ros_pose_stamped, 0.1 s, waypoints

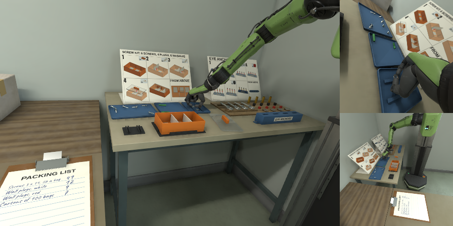R 284 -552 818, -3 -9 -100, 83 -55 3, 4, tips 18 32 106, 18 60 108, 6 44 67, -10 42 60. Base. Camera 608 359 1156, -20 -91 -37, -98 17 11
pose: {position: {x: 0.2843, y: -0.5522, z: 0.8179}, orientation: {x: 0.880, y: 0.472, z: -0.034, w: 0.035}}
gripper: {position: 0.0044}
thumb: {thumb_x: 0.0182, thumb_y: 0.0322, thumb_z: 0.1060}
index: {index_x: 0.0181, index_y: 0.0595, index_z: 0.1081}
middle: {middle_x: 0.0063, middle_y: 0.0437, middle_z: 0.0673}
ring: {ring_x: -0.0100, ring_y: 0.0416, ring_z: 0.0598}
base: {forward: 0.0000, left: 0.0000, turn_left: 0.000}

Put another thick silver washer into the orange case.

pose: {position: {x: 0.3013, y: -0.4958, z: 0.8493}, orientation: {x: 0.905, y: 0.417, z: -0.047, w: 0.070}}
gripper: {position: 0.0007}
thumb: {thumb_x: 0.0176, thumb_y: 0.0370, thumb_z: 0.1042}
index: {index_x: 0.0192, index_y: 0.0526, index_z: 0.1051}
middle: {middle_x: 0.0063, middle_y: 0.0447, middle_z: 0.0640}
ring: {ring_x: -0.0100, ring_y: 0.0426, ring_z: 0.0568}
base: {forward: -0.0002, left: 0.0000, turn_left: -0.001}
